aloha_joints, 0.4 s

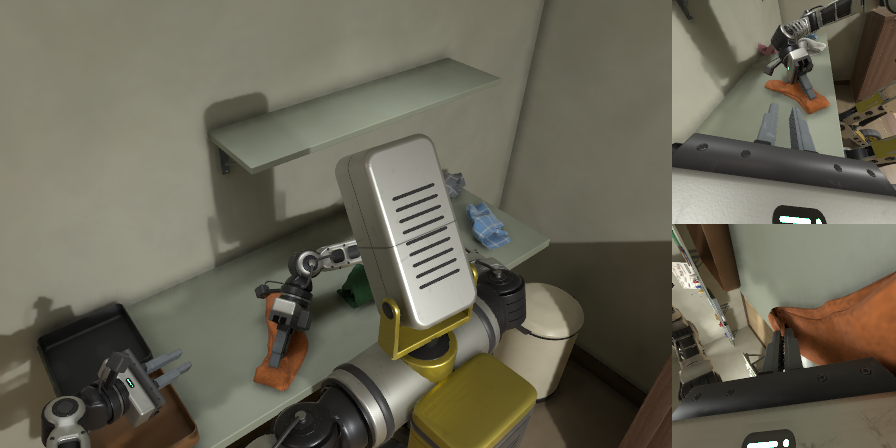R joints 74 23 -82 102 -63 58 36, 321 98 29, -41 70 -59, 29 -51 -81, 4. L joints 79 98 -82 112 164 -64 70, 353 275 141, 20 -94 -28, -91 -8 -40, 17. Torso joints 223. Base. Camera -303 468 917, 61 -52 -60, -65 -76 0
[1.380, 1.719, -1.427, 1.957, 2.866, -1.122, 1.214, 0.16, 1.294, 0.410, -1.425, 1.777, -1.093, 1.004, 0.628, 0.04, 0.223, 0.000, 0.000, 0.000]

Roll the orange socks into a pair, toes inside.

[1.380, 1.719, -1.427, 1.957, 2.865, -1.122, 1.214, 0.16, 1.293, 0.418, -1.422, 1.779, -1.087, 1.014, 0.618, 0.17, 0.223, 0.000, 0.000, 0.000]
